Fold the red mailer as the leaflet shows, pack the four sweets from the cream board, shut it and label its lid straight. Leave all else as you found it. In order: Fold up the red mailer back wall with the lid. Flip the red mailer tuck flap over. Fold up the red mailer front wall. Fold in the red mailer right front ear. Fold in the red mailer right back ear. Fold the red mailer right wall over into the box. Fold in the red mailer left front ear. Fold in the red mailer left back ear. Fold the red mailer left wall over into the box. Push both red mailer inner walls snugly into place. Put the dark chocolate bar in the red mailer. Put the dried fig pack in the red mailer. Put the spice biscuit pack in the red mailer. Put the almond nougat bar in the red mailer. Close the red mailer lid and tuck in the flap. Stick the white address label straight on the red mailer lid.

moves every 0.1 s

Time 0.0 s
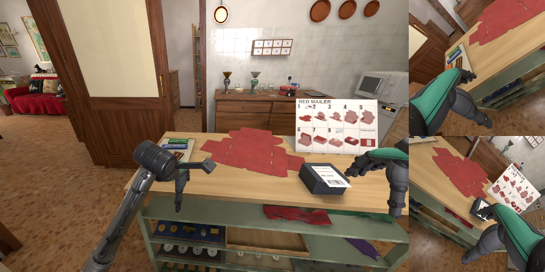C527 R594569316500600500509500600096t515488623i521606624m504606625r487607622l472604602e625520212 L482592338500600500491500400096t515512623i521394624m504394625r487393622l472396602e437601269 E505519

hold
E510507
E532524
E556543
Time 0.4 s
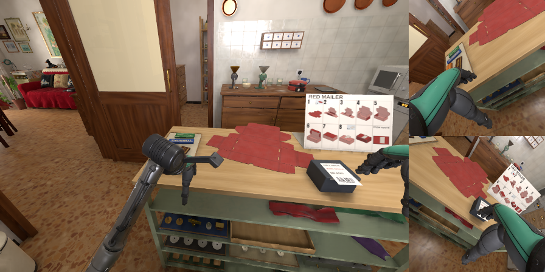C530 R600568309500600500516500599096t515488623i521606624m504606625r487607622l472604602e624519204 L490591339500600500484500401096t515512623i521394624m504394625r487393622l472396602e440600273 E509522

E567551
E555542
hold
hold
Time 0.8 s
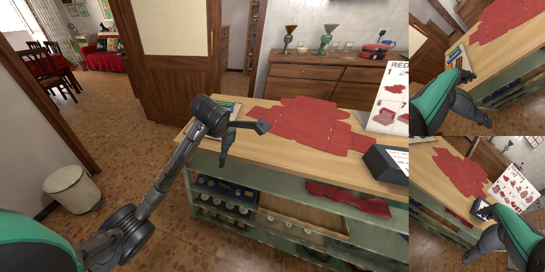C539 R615564287500600500537500593096t515488623i521606624m504606625r487607622l472604602e616515180 L514588340500600500463500407096t515512623i521394624m504394625r487393622l472396602e452597286 E521532

hold
hold
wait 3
E492500
E470499
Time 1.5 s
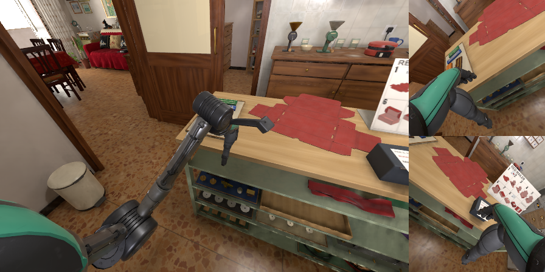C539 R616564287500600500537500593096t515488623i521606624m504606625r487607622l472604602e616515179 L515588340500600500463500407096t515512623i521394624m504394625r487393622l472396602e452596287 E522532

E438498
E404497
E377497
E358496
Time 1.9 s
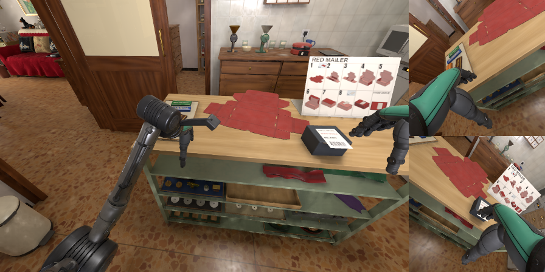C539 R590564322500600500504500600096t515488623i521606624m504606625r487607622l472604602e625515220 L477588339500600500496500400096t515512623i521394624m504394625r487393622l472396602e435596267 E502531

E352496
E357496
E375496
E404497
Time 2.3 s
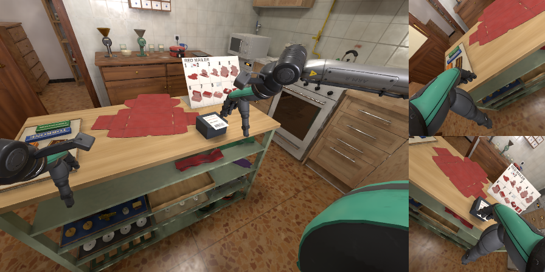C537 R520565356500600500446500584096t515488623i521606624m504606625r487607622l472604602e607516293 L418589305500600500554500416096t515512623i521394624m504394625r487393622l472396602e424597223 E467530

E439498
hold
hold
hold
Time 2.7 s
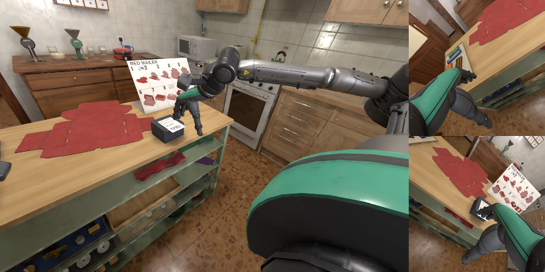C535 R493565357500600500430500571096t515488623i521606624m504606625r487607622l472604602e591516314 L403589287500600500570500429096t515512623i521394624m504394625r487393622l472396602e427598207 E455530

hold
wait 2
E501500
E515506
E542517
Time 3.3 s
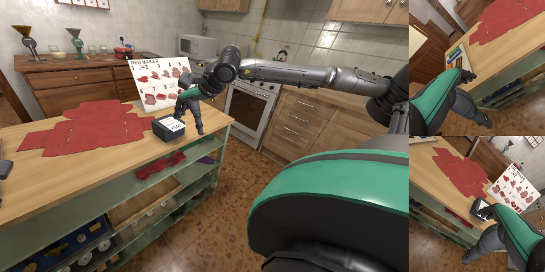C536 R496565357500600500432500573096t515488623i521606624m504606625r487607622l472604602e594516311 L405589289500600500568500427096t515512623i521394624m504394625r487393622l472396602e426598209 E457531

E574530
E596538
E598539
E579532
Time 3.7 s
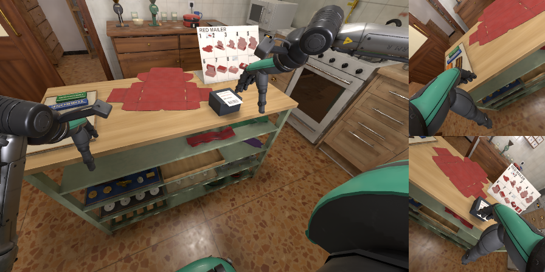C546 R544561351500600500463500593096t515488623i521606624m504606625r487607622l472604602e618512273 L434585321500600500536500407096t515512623i521394624m504394625r487393622l472396602e424594239 E478539

hold
hold
hold
hold
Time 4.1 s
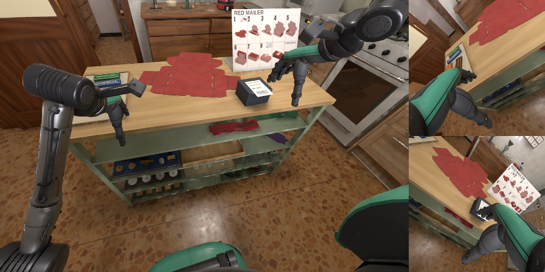C549 R557560346500600500474500597096t515488623i521606624m504606625r487607622l472604602e622511260 L445584329500600500526500403096t515512623i521394624m504394625r487393622l472396602e426593248 E485542

hold
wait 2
R500498500 L500498500
R500490499e501496499 L500490499e504492499
R500481499501500500500e502490500 L500481499501500500500e507483497
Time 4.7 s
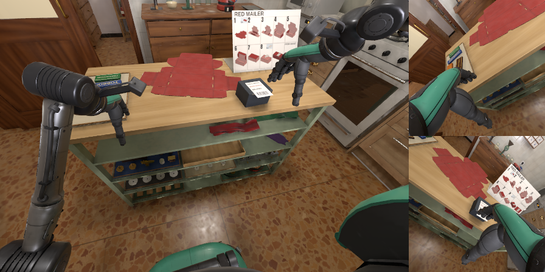C549 R557560347500600500474500597096t515488623i521606624m504606625r487607622l472604602e622513260 L445583330500600500526500403096t515512623i521394624m504394625r487393622l472396602e427594249 E485542

R500475499e503486500 L500475499e508477496
R501478498500500500500e502486502 L500478499e508477496
R500482500e501484502 L500482500e508478495
R499489502e500485502 L500490501499500500500e507485495
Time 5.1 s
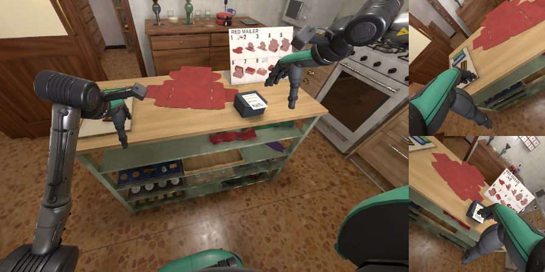C547 R556561351500600501474499597096t515488623i521606624m504606625r487607622l472604602e621517265 L443585334500600501526501403096t515512623i521394624m504394625r487393622l472396602e429595252 E485542

R499498502e499492501 L500498501e505494497
L500502500
R500500500
hold
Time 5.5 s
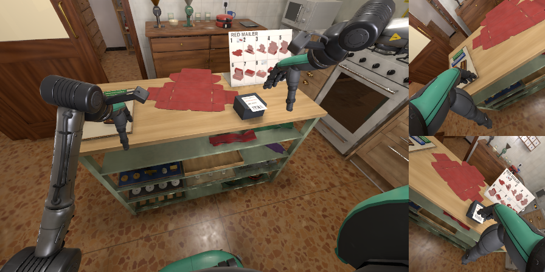C547 R556563352500600500474499597096t515488623i521606624m504606625r487607622l472604602e621516265 L443586334500600500526500403096t515512623i521394624m504394625r487393622l472396602e430594251 E485542

hold
R500499499499500500500
R498500499499500501500 L500499500
R494502498498500504500
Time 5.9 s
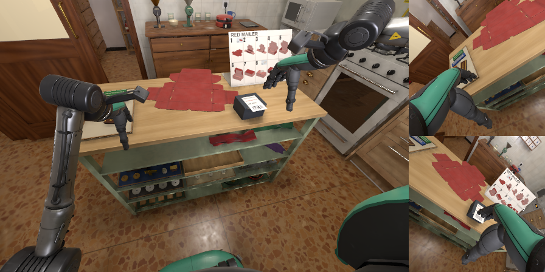C547 R555563351499600499474500597096t515488623i521606624m504606625r487607622l472604602e621516266 L443586334500600500526500403096t515512623i521394624m504394625r487393622l472396602e430594251 E485542

R488503495497500507500e501505501
R483505492495499510500e500504502
R478506489493499513500e500504502
R474505487491500516500e501509503
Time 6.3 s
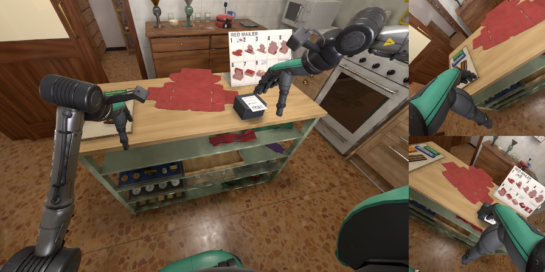C547 R547565347482598491473504596096t515488623i521606624m504606625r487607622l472604602e621518266 L443586334500600500526500403096t515512623i521394624m504394625r487393622l472396602e430594251 E485542

R470503485489501519500e501512504
R466501483487501522500e501513504
R464499481485502525500e501515503
R462494481483503528500e502518502
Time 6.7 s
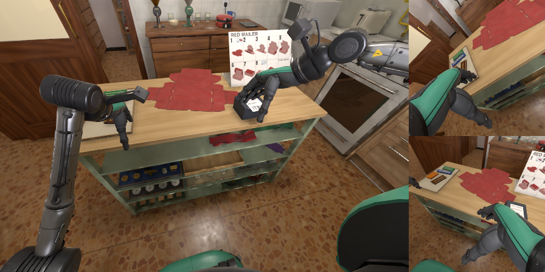C547 R531565339451583473472514595096t515488623i521606624m504606625r487607622l472604602e622523268 L443586334500600500526500403096t515512623i521394624m504394625r487393622l472396602e430594251 E485542

R462488481481504530500e501520503
R464483482479505532500e500520503
R467477485476507533500e500522501
R471473490473509534500e499524501
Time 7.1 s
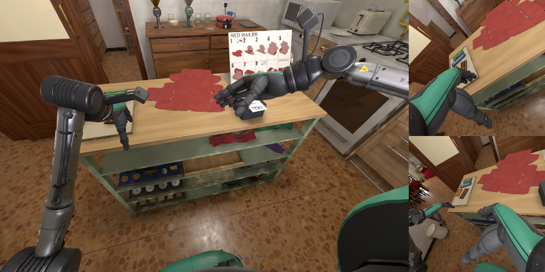C547 R515555331418540459470531590096t515488623i521606624m504606625r487607622l472604602e622532269 L443586334500600500526500403096t515512623i521394624m504394625r487393622l472396602e430594251 E485542

R477470496471510536500e500527499
R484466503469511536500e499526498
R493469509465512536500e499526496
R501472516463513536500e498526495
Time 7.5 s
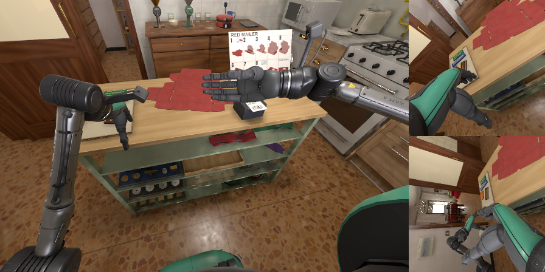C547 R509539334408474471461554575096t515488623i521606624m504606625r487607622l472604602e622542268 L443586334500600500526500403096t515512623i521394624m504394625r487393622l472396602e430594251 E485542

R509480523460514535500e498527492
R516487528458514534500e497527490
R521499531456514533500e497527488
R525511533455513532500e496528487
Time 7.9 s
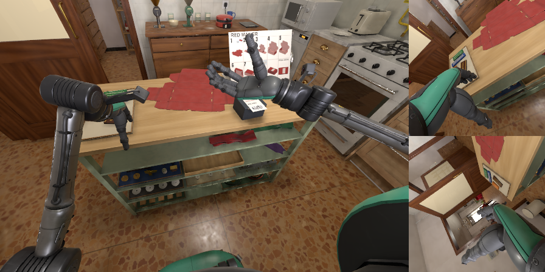C547 R517534348433429521442568545096t515488623i521606624m504606625r487607622l472604602e621553264 L443586334500600500526500403096t515512623i521394624m504394625r487393622l472396602e430594251 E485542

R527523531453512531500e495526486
R527535527452511530500e495524484
R524546520451510530500e494524482
R520553512451508529500
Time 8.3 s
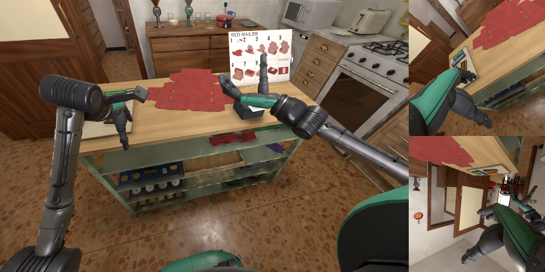C547 R530551361471444577417556510096t515488623i521606624m504606625r487607622l472604602e619564258 L443586334500600500526500403096t515512623i521394624m504394625r487393622l472396602e430594251 E485542

R514558503451505528500
R509559494452504528500
R503557485453503527500e492519478
R497554477455501526500e491518478
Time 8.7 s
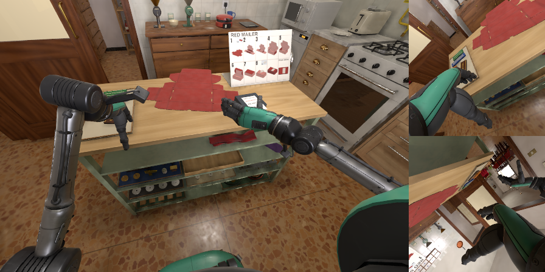C547 R533578358488501599402516488096t515488623i521606624m504606625r487607622l472604602e615572249 L443586334500600500526500403096t515512623i521394624m504394625r487393622l472396602e430594251 E485542

R491548470457499526500e492515478
R488539465460498526500e492512478
R485530463462497525500e492511479
R484523462465495524500e491510480
